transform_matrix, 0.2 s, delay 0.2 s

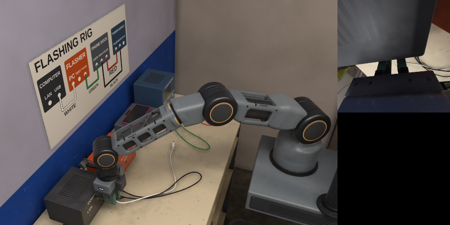R 576 330 53, -1 -1 -100, 0 -100 1, 16. Base. Camera 161 939 871, 29 -77 -57, -94 -35 0
matrix: 1.000 0.004 -0.006 0.576 0.003 -1.000 -0.009 0.330 -0.006 0.009 -1.000 0.053; gripper: 0.016
base: 0.000 0.000 0.000

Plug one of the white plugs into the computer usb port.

matrix: 1.000 0.003 -0.006 0.579 0.003 -1.000 -0.009 0.330 -0.006 0.009 -1.000 0.053; gripper: 0.009
